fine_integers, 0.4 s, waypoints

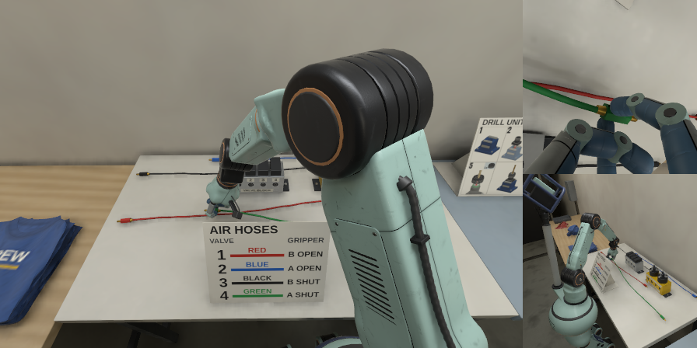R 462 247 74, 8 33 -94, 21 92 34, 19, tips 0 28 101, 12 2 142, -12 2 142. Base. Camera 50 193 670, 66 -15 -74, -22 -98 0
46203,24653,7372,3507,30352,5319,1864,0,2769,10101,1230,224,14216,-1164,174,14195,0,0,0

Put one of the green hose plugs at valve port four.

47213,21776,16881,9265,27662,6569,406,0,2760,10107,-658,11,13162,629,65,13204,3,1,0
